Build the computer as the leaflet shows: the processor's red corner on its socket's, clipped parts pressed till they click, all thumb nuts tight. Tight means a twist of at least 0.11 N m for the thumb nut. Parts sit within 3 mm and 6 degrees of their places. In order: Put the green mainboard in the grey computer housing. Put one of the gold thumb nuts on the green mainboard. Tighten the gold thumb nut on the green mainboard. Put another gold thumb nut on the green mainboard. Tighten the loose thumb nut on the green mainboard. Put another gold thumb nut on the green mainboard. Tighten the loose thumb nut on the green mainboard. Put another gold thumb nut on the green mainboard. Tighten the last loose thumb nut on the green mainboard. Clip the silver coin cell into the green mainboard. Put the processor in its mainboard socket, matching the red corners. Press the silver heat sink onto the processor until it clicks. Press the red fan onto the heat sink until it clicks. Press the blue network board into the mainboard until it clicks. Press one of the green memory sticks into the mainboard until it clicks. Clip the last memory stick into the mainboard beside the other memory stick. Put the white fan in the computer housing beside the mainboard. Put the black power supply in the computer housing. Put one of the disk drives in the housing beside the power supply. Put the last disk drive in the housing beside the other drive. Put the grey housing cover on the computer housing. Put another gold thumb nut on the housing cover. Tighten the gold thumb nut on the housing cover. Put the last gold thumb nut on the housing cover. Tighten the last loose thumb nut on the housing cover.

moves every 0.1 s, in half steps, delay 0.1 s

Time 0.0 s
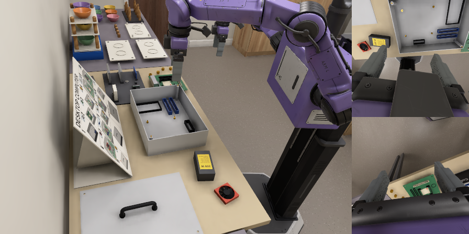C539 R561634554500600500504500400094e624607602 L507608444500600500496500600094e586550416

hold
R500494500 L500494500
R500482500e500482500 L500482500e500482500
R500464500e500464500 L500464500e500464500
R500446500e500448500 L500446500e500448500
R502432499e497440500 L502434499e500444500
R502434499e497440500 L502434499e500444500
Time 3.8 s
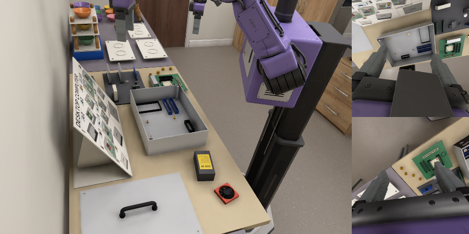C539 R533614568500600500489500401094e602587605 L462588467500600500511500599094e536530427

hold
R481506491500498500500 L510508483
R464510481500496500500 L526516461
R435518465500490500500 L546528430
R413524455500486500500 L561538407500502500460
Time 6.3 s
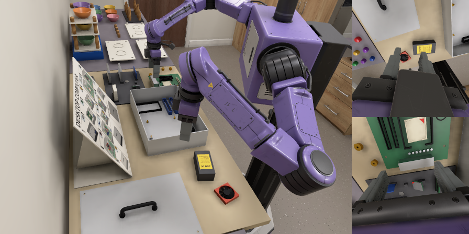C539 R483664542500600500530500405094e547580587 L518629383499600502518498598040e587611343

L537592439496500498500e593554539
L522576462e562536531
L512548482
R500500500
hold
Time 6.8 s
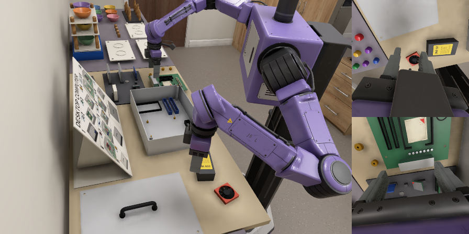C539 R483664542500600500530500405094e547580587 L525644374500600501518499598040e600619349

hold
L500502497
hold
hold
R506516488 L500500500
R511530477
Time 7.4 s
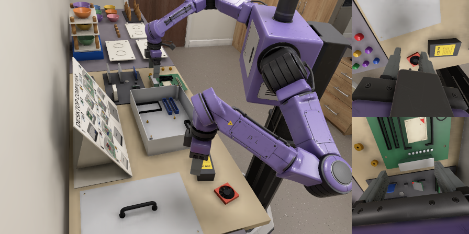C539 R483664542500600500530500405094e547580587 L525645373500600500518500598040e600619349

R511544477
R507548485e489524491
R502546496e495526496
R500542500
R501536502
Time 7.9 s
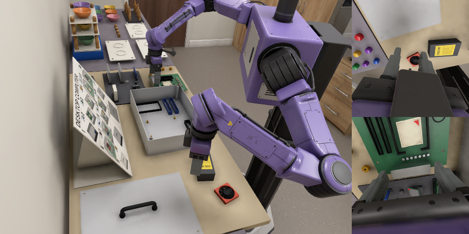C539 R484673539500600500530500405094e545584585 L525645373500600500518500598040e600619349

R500530500
R500520500
R500510500
hold
hold
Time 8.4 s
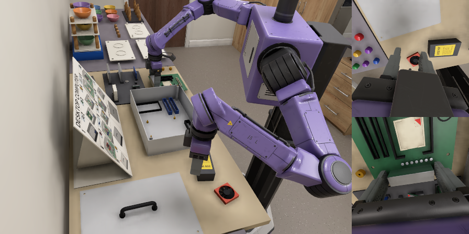C539 R484677539500600500530500405094e544586584 L525645373500600500518500598040e600619349

hold
R500500500500500500460
R500500500500500500460
R500500500500500500460
R500500500500500500490
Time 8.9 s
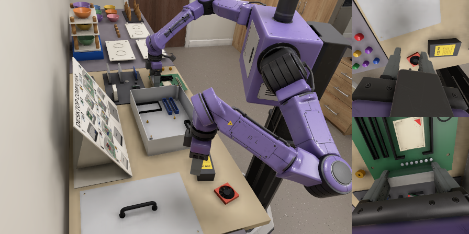C539 R484677539500600500530500405083e544586585 L525645373500600500518500598040e600619349

R500500500500500500490
R500500500500500500490
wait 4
R500474500
R500448500
R500428500
R502426499e513470511
R502446499
hold
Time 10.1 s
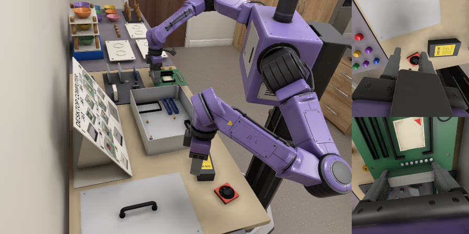C539 R484667539500600500530500405083e547581586 L525645373500600500518500598040e600619349

hold
hold
hold
hold
R500478493
R500460483
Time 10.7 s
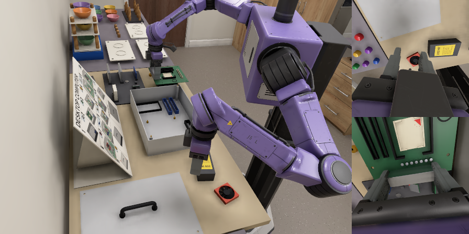C539 R484665539500600500530500405083e547580587 L525645373500600500518500598040e600619349

R499440454
R499436424e473470470
R500444394e459472453
R498456375e448480439
R500472367
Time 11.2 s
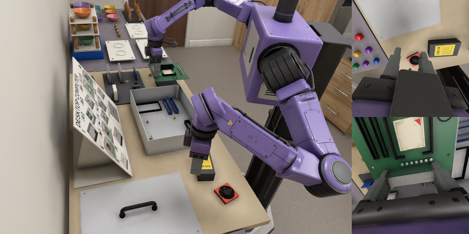C539 R484654526500600500530500405083e541574580 L525645373500600500518500598040e600619349

R497480364499498498500
R499488362
R499492362e448494404
R499496362e452502399
R499500362500498500500e458510397
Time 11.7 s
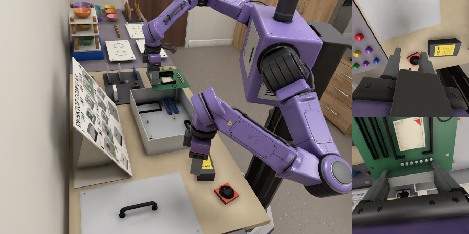C539 R483651499501600500531500405083e530572561 L525645373500600500518500598040e600619349

R498502361e463508388
R499508362e469516386
R499514362e477522383
R499526365498498501500e482532377
R498542371e492544380
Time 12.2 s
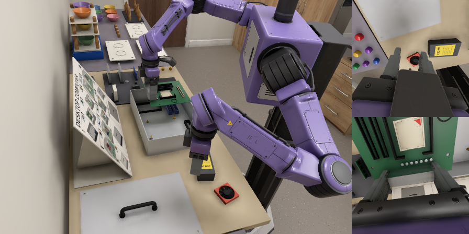C539 R483653471501600501531500405083e523576537 L525645373500600500518500598040e600619349

R498560381
R498578402
R499590427
R500584456
R499570478
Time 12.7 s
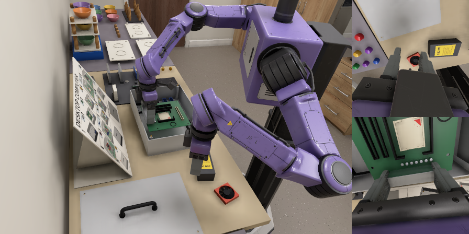C539 R483665450501600500532500405083e524585519 L525645373500600500518500598040e600619349

R498542494
hold
hold
R501500502
hold
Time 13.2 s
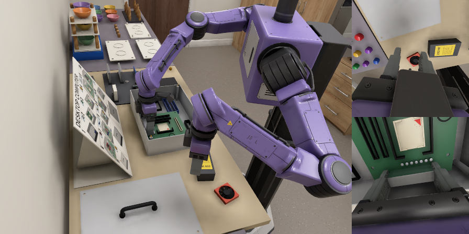C539 R483674447500600500532500405083e525591514 L525645373500600500518500598040e600619349

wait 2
R499500496
R501504492
R503506490
R503508493e504514495
R500514500
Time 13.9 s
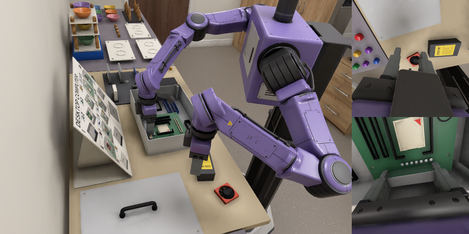C539 R483675446500600500532500405083e526592513 L525645373500600500518500598040e600619349

R501520502
R500522503
R500522500
R500514500
hold
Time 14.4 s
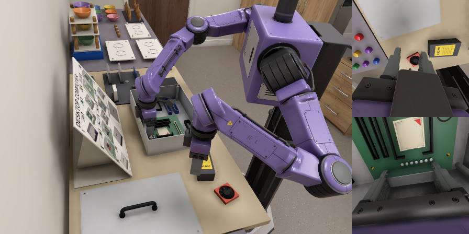C539 R483680446500600500532500405083e527595511 L525645373500600500518500598040e600619349

hold
hold
R500500500500500500514
hold
R502500499
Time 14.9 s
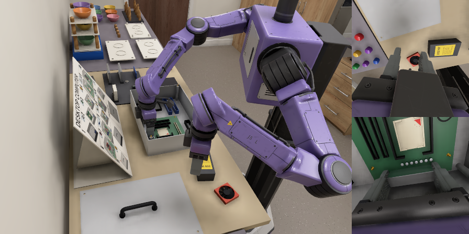C539 R483680446500600500532500405094e527595511 L525645373500600500518500598040e600619349

hold
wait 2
R502478503
R506452505
R508418519e483442545
R510398537e480428564
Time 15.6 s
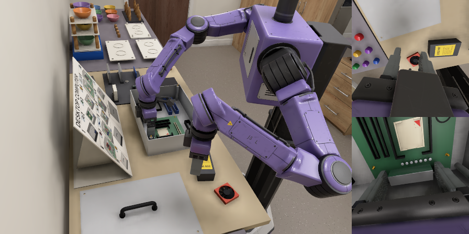C539 R484676446500600500532500405094e525591514 L525645373500600500518500598040e600619349

R506404573e482430595
R500426606500500500460e486440614
R497456633502500499460e496456631
R494478645500500497460
R492492649500500497482
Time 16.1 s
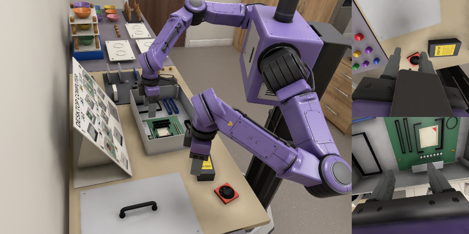C539 R484660464499600500532500405054e523579537 L525645373500600500518500598040e600619349

R490498650e522484622
R492500652e528490618
R492500652e535496613
R492502652e543500610
R492502652502498499500e548502604
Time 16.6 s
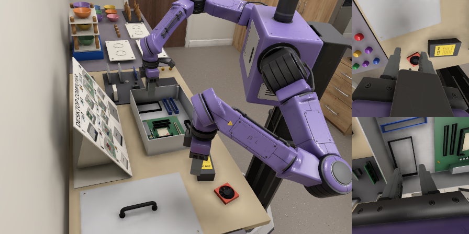C539 R482659494500600499532500405036e529577561 L525645373500600500518500598040e600619349

R492502652502492499500e554502599
R490502650502482499500e556510591
R490502650500456500500
R491502647500428500500
R491504645500404500500
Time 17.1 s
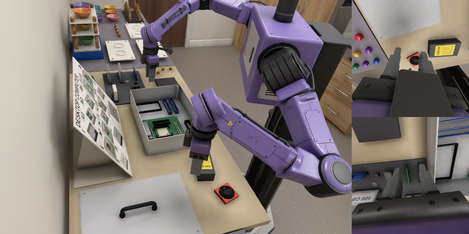C539 R480660524500600499545499411036e540579580 L525645373500600500518500598040e600619349

R492506639503392500500e554526557
R491512635503386500500e551532550
R491518635501386502500e546534543 L500500500
R492532632500392500500e545536534
R493546624500404500500
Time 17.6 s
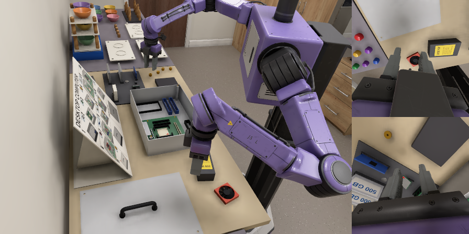C539 R478662552500600500594500466036e551585590 L525645373500600500518500598040e600619349

R495554592500430500500
R497554557501460502500
R497538527501482502500
hold
hold
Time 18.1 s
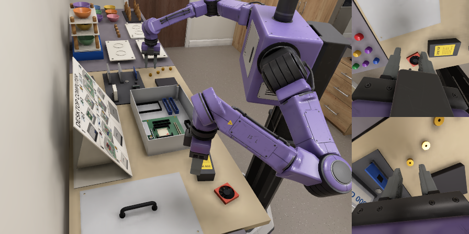C539 R477671568500600500600500505036e553590591 L525645373500600500518500598040e600619349

hold
hold
R500524497
R500548497
R502560496
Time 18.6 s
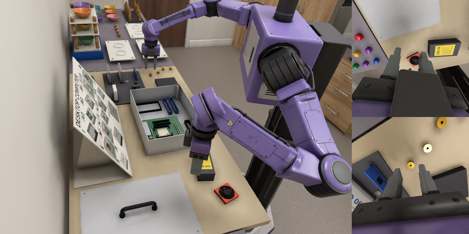C539 R477675568500600500600500505036e552591591 L525645373500600500518500598040e600619349

R502554499
R502542499
R500532500e499520496
R500522500
hold
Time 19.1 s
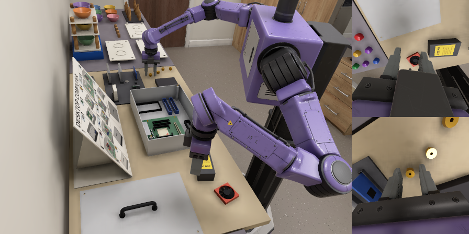C539 R477684567500600500600500505036e551595589 L525645373500600500518500598040e600619349

hold
hold
hold
R500498500500500500464
hold
hold
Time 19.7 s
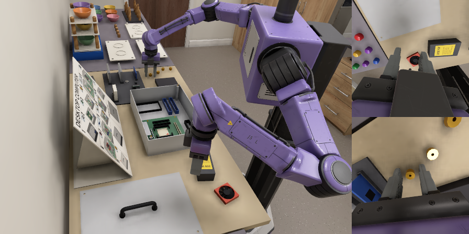C539 R477684567500600500600500505016e551595589 L525645373500600500518500598040e600619349

hold
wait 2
R500478500
R500456500
R500440500
R502442499
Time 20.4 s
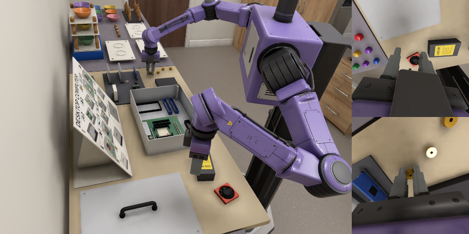C539 R477679567500600500600500505016e552593590 L525645373500600500518500598040e600619349

R503460500
R500478500
hold
hold
hold
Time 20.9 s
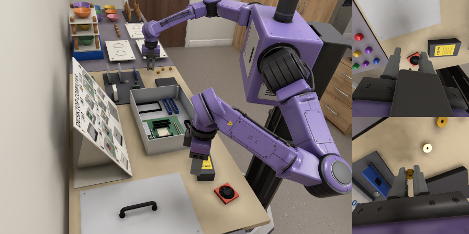C539 R477674567500600500600500505016e552590591 L525645373500600500518500598040e600619349

hold
R502478496
R505458489500496500500
R512432469500478500500
R523420444500454500500e511478509
R532424415500430500500
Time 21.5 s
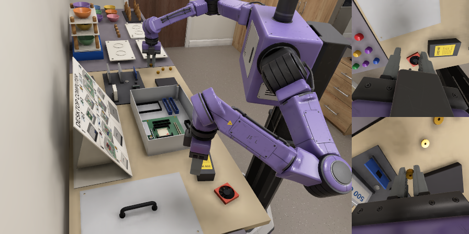C539 R478665563499600500599501515016e554587593 L525645373500600500518500598040e600619349

R538436396502414499500
R541456389500406497500
R541470386499404498500e482494488
R542484391499402498500e479504485
R541490393499402498500e477510482
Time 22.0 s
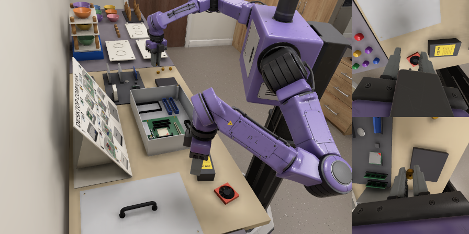C539 R486655542500600500571500571016e552584591 L525645373500600500518500598040e600619349

R539496397500402500500
R538496399500402500500
R537500401500402500500
R536500403499402498500e463512465
R536500403499402498500e463520463
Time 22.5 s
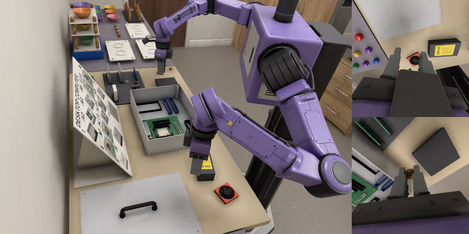C539 R494655521500600501509499600016e546586586 L525645373500600500518500598040e600619349

R537500401497402500500
R539502400498404501500
R539506397498404501500
R540510395500404500500e455524441
R539516390500402500500e454534430
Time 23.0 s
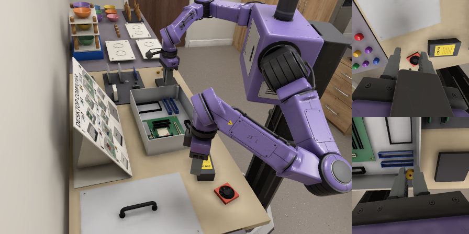C539 R502656501500600500443500582016e537589576 L525645373500600500518500598040e600619349

R542530388499402498500
R542544388497406500500
R539566400497416500500
R532580418498430501500e482566431
R522580445498454501500e494562450
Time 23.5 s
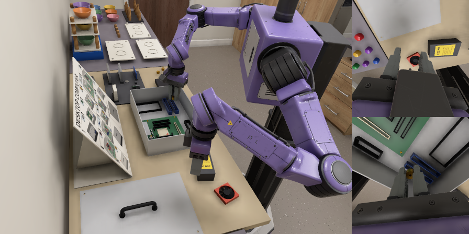C539 R510665479500600500405500533016e530599560 L525645373500600500518500598040e600619349

R512568469e502554469
R505544489e505530489
hold
hold
hold
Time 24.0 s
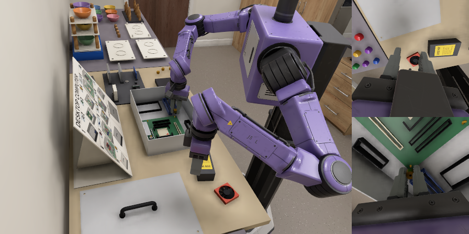C539 R511674476500600500403500523016e530606556 L525645373500600500518500598040e600619349

R500500500
hold
R500500500500494500500
R500504500500482500500
R500506500500470500500
R499510498500462500500
R499508498500466500500e503512498
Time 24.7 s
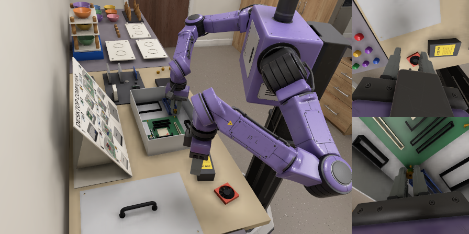C539 R511675475500600500401500512016e530606556 L525645373500600500518500598040e600619349

R500510500
R500510500
R501516502
R500520500
R500520500
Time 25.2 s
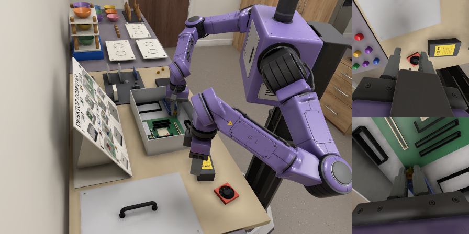C539 R511677475500600500400500500016e531608556 L525645373500600500518500598040e600619349

R500516500
hold
hold
R500500500
hold
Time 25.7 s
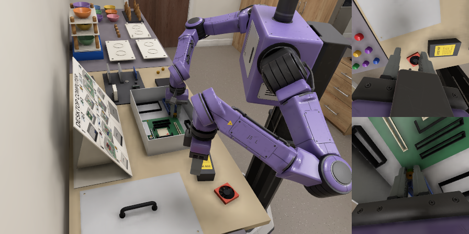C539 R511680475500600500400500500016e531609556 L525645373500600500518500598040e600619349

hold
R500502500
R500504500500506500500
R500506500500544500500e500502497
R500504500500586500500e499498498
R500504500500620500500
R500504500500634500500e496492498
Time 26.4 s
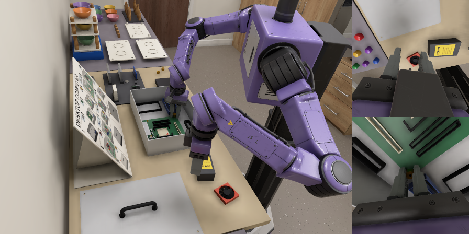C539 R511680475500600500407500536016e531608555 L525645373500600500518500598040e600619349

R500502500500640500500
R500502500500642500500e496492498
R500502500500642500500
R500502500500642500500e495492494
R500502500500640500500
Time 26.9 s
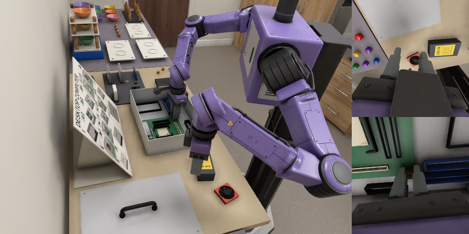C539 R511680475500600500478500598016e529606555 L525645373500600500518500598040e600619349

R500502500500640500500e495490494
R500502500500640500500
R500502500500640500500e496490498
R500502500500640500500
R500502500500640500500e496488498
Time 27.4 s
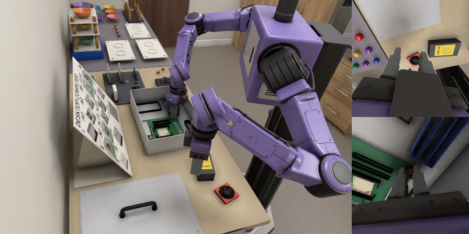C539 R511680475500600500569500572016e528603554 L525645373500600500518500598040e600619349

R500502500500640500500e496486498
R500502500500640500500
R500502500500640500500e496486498
R500502500500640500500
R500502500500640500500e495488494
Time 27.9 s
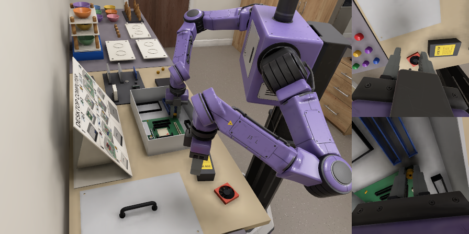C539 R511680475500600500598500482016e527599553 L525645373500600500518500598040e600619349

R500502500500640500500
R500502500500640500500e496488495
R500502500500640500500
R500502500500640500500e496486495
R500502500500640500500
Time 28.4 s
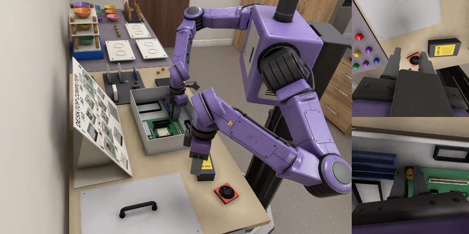C539 R511680475500600500540500408016e526596552 L525645373500600500518500598040e600619349

R500502500500640500500e496486495
R500502500500640500500
R500502500500640500500e496484495
R500502500500632500500
R500502500500596500500
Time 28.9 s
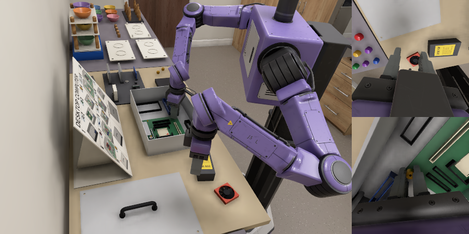C539 R511680475500600500446500416016e525592551 L525645373500600500518500598040e600619349

R500502500500554500500e499492498
hold
hold
hold
hold
